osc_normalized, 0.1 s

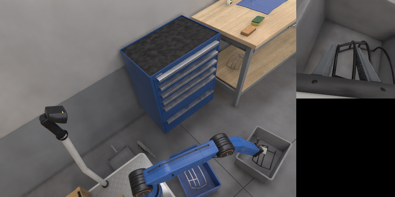R 1292 -309 126, 61 9 -79, 35 -92 16, 47. Camera 336 -514 1855, 23 61 -76, 81 -55 -20

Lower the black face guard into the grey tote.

[-0.035, -0.019, -0.027, 0.000, 0.000, 0.000, 0.42]
